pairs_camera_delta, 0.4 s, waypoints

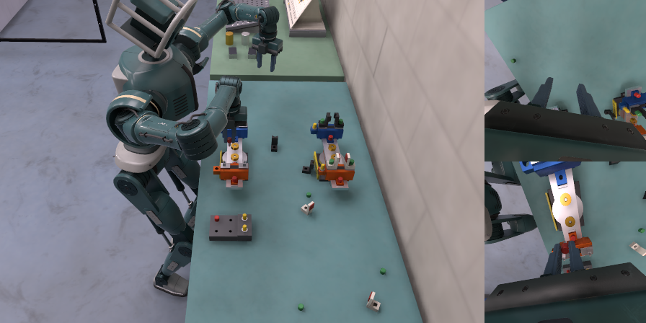R -43 -77 1384, -3 72 70, 100 2 2, 15. L 95 -379 1635, -1 71 70, 86 36 -35, 47. Base. Camera 1110, 2 -71 -70

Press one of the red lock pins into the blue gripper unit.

R: position x=+14 y=-63 z=+83 rotation rx=+0.6 ry=+0.1 rz=-0.1 grip=-15 | L: position x=+0 y=+0 z=+0 rotation rx=-0.1 ry=+0.0 rz=+0.0 | base forward=+0 left=+0 turn_left=+0.0
